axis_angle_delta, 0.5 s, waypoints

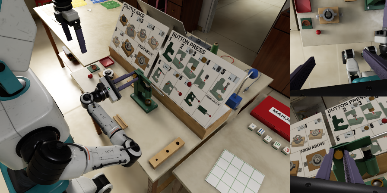R 533 -3 193, 100 -7 0, -6 -87 -50, 26. L 379 225 343, 0 0 -100, 0 -100 0, 128. Base. Camera 107 -556 833, 44 49 -75, 74 -67 0

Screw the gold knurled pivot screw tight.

right position: 0.0 0.0 0.0; rotation: 1.00 0.04 0.00 2.1; gripper: 2.0
base: 0.0 0.0 0.0
